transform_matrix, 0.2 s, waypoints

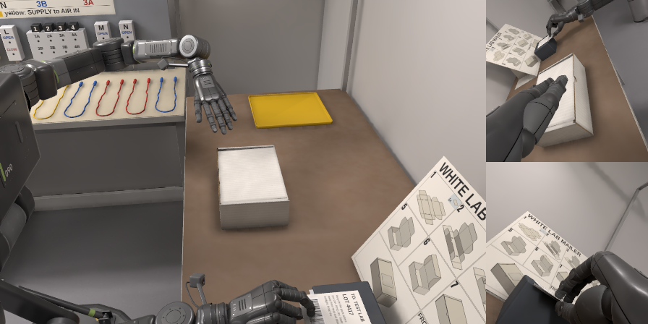R 685 -368 80, 88 3 -47, 47 2 88, 0, tips 15 38 124, 23 53 126, 6 53 126, -10 41 59, -21 40 53. L 517 237 131, 4 -10 -99, -32 94 -10, 31, tips 55 -104 75, 27 -145 95, 4 -153 102, -18 -145 98, -40 -124 85. Base. Camera 553 -842 720, 5 83 -56, 100 -7 -1
right matrix: -0.030 0.470 0.882 0.685 1.000 0.016 0.026 -0.368 -0.002 0.883 -0.470 0.080; gripper: 0.000; thumb: 0.015 0.038 0.124; index: 0.023 0.053 0.126; middle: 0.006 0.053 0.126; ring: -0.010 0.041 0.059; little: -0.021 0.040 0.053
left matrix: -0.946 -0.323 0.038 0.517 -0.325 0.941 -0.097 0.237 -0.004 -0.104 -0.995 0.131; gripper: 0.031; thumb: 0.055 -0.104 0.075; index: 0.027 -0.145 0.095; middle: 0.004 -0.153 0.102; ring: -0.018 -0.145 0.098; little: -0.040 -0.124 0.085
base: 0.000 0.000 0.000

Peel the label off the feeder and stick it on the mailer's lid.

right matrix: -0.031 0.473 0.881 0.683 1.000 0.016 0.027 -0.368 -0.001 0.881 -0.473 0.088; thumb: 0.016 0.044 0.123; index: 0.022 0.049 0.124; middle: 0.006 0.049 0.124; ring: -0.010 0.041 0.058
left little: -0.040 -0.125 0.084
